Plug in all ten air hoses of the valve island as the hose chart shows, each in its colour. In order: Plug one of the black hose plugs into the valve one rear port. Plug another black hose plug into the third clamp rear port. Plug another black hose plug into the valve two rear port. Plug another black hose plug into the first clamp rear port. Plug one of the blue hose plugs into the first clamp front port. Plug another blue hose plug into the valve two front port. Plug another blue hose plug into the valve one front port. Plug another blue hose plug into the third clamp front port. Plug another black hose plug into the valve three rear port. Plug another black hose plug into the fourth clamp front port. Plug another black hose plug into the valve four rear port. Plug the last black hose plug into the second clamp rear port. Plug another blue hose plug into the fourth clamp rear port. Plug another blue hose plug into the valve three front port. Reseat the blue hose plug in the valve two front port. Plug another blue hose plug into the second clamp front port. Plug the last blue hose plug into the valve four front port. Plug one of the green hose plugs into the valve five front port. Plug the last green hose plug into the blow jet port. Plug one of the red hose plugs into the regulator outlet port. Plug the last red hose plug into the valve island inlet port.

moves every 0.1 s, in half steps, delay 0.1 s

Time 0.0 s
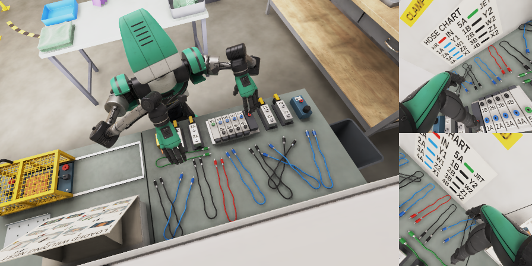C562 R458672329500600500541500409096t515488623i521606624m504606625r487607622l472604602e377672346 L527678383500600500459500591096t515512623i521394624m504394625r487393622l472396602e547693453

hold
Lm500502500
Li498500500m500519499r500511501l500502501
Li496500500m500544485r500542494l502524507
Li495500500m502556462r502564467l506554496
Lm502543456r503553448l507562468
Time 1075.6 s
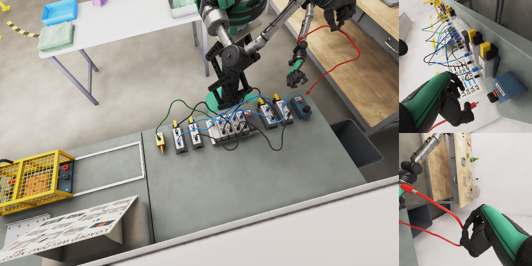C562 R616625423544576452574500568000t517538608i519553609m507546562r490543556l478542551e521643416 L613710427540531414591500542017t517476607i517431608m506456574r490460566l479461559e641668555

hold
hold
hold
hold
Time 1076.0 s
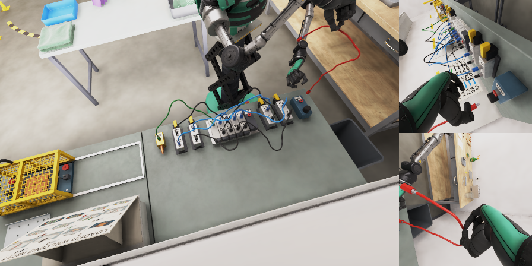C562 R616625423544576452574500568000t517538608i519553609m507546562r490543556l478542551e521643416 L613710427540531414591500542017t517476607i517431608m506456574r490460566l479461559e641668555

hold
hold
hold
hold
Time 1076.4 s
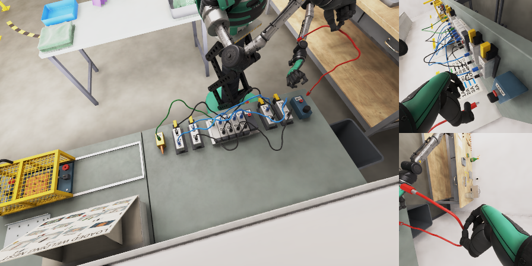C562 R616625423544576452574500568000t517538608i519553609m507546562r490543556l478542551e521643416 L613710427540531414591500542017t517476607i517431608m506456574r490460566l479461559e641668555

hold
hold
hold
hold
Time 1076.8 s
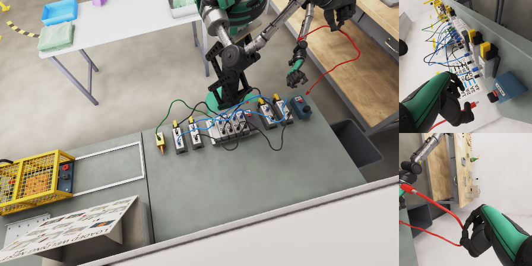C562 R616625423544576452574500568000t517538608i519553609m507546562r490543556l478542551e521643416 L613710427540531414591500542017t517476607i517431608m506456574r490460566l479461559e641668555

hold
hold
hold
hold
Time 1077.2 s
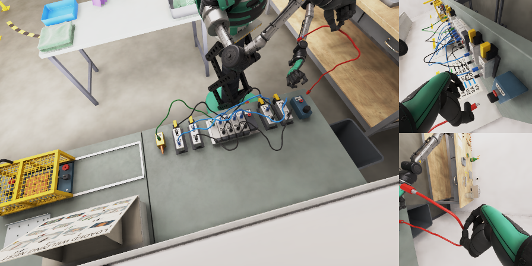C562 R616625423544576452574500568000t517538608i519553609m507546562r490543556l478542551e521643416 L613710427540531414591500542017t517476607i517431608m506456574r490460566l479461559e641668555

hold
hold
hold
hold
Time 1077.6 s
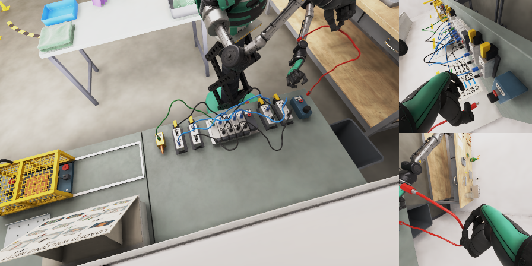C562 R616625423544576452574500568000t517538608i519553609m507546562r490543556l478542551e521643416 L613710427540531414591500542017t517476607i517431608m506456574r490460566l479461559e641668555

hold
hold
hold
hold
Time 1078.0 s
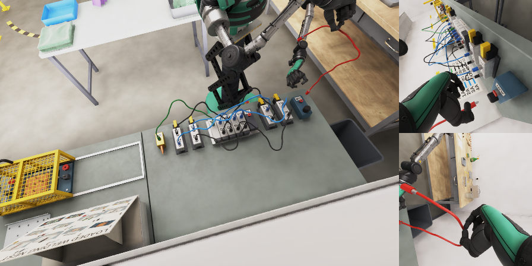C562 R616625423544576452574500568000t517538608i519553609m507546562r490543556l478542551e521643416 L613710427540531414591500542017t517476607i517431608m506456574r490460566l479461559e641668555

hold
hold
hold
hold
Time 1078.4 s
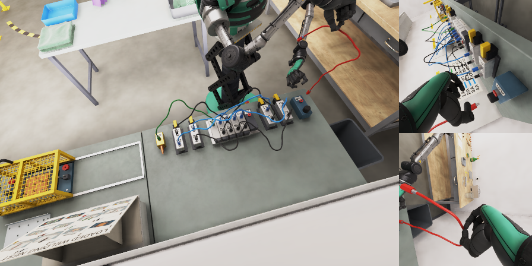C562 R616625423544576452574500568000t517538608i519553609m507546562r490543556l478542551e521643416 L613710427540531414591500542017t517476607i517431608m506456574r490460566l479461559e641668555

hold
hold
hold
hold
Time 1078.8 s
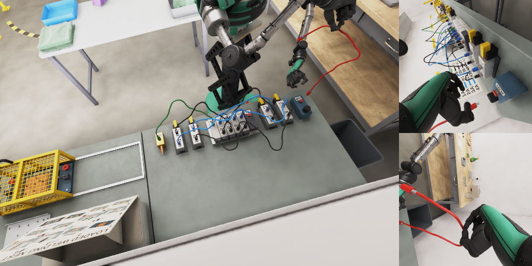C562 R616625423544576452574500568000t517538608i519553609m507546562r490543556l478542551e521643416 L613710427540531414591500542017t517476607i517431608m506456574r490460566l479461559e641668555

hold
hold
hold
hold
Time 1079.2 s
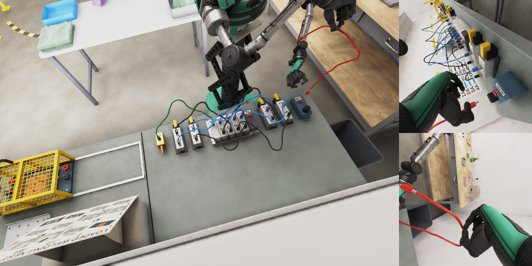C562 R616625423544576452574500568000t517538608i519553609m507546562r490543556l478542551e521643416 L613710427540531414591500542017t517476607i517431608m506456574r490460566l479461559e641668555

hold
hold
hold
hold
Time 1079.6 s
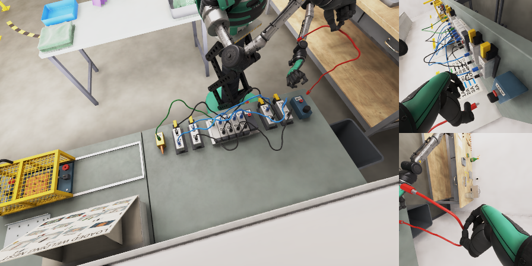C562 R616625423544576452574500568000t517538608i519553609m507546562r490543556l478542551e521643416 L613710427540531414591500542017t517476607i517431608m506456574r490460566l479461559e641668555

hold
hold
hold
hold
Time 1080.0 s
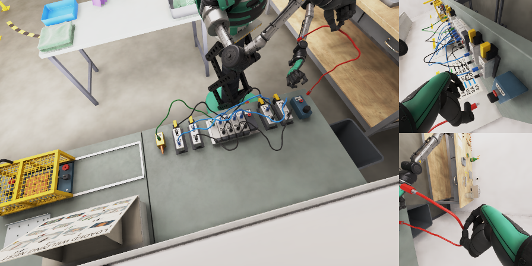C562 R616625423544576452574500568000t517538608i519553609m507546562r490543556l478542551e521643416 L613710427540531414591500542017t517476607i517431608m506456574r490460566l479461559e641668555

hold
hold
hold
hold
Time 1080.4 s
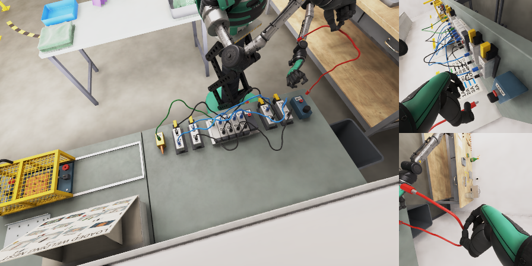C562 R616625423544576452574500568000t517538608i519553609m507546562r490543556l478542551e521643416 L613710427540531414591500542017t517476607i517431608m506456574r490460566l479461559e641668555

hold
hold
hold
hold
